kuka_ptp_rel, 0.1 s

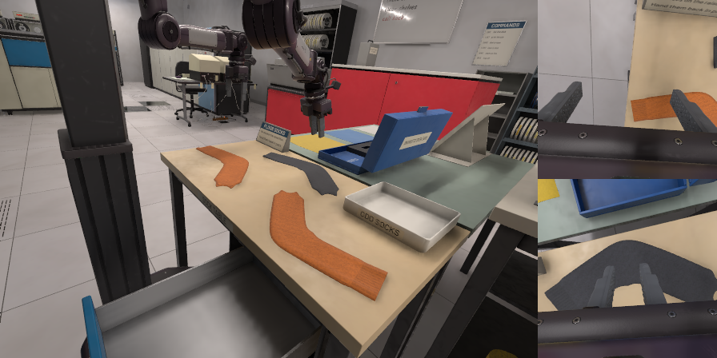R joints 17 -2 -33 64 9 -66 32, 547 -50 320, 29 -4 -95, -14 -99 0, 30. L joints 5 1 21 90 -5 -95 -16, 457 361 389, 0 0 -100, 0 -100 0, 110. Torso joints 945. Base. Camera -154 -623 530, 59 69 -42, 78 -62 8

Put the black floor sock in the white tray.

R: PTP_REL {A1 -0.15, A2 0.20, A3 -0.02, A4 1.18, A5 0.11, A6 -0.96, A7 -0.15}
L: PTP_REL {A1 0.09, A2 -0.03, A3 -0.02, A4 0.93, A5 0.27, A6 -1.03, A7 -0.25}
SET_torso({t1 -12.4})
